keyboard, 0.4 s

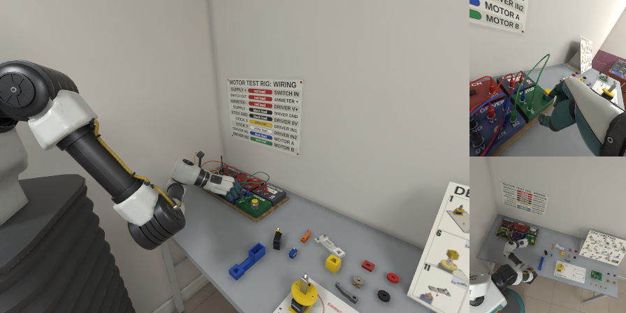R -35 496 745, 38 89 27, 90 -29 -32, 18, tips 15 24 125, 15 70 125, 7 43 74, -10 40 66, -21 39 60. Base. Camera 580, -3 41 91, 100 7 0

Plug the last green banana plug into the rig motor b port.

> a8 r1 s7 k14 q8 j2 x1
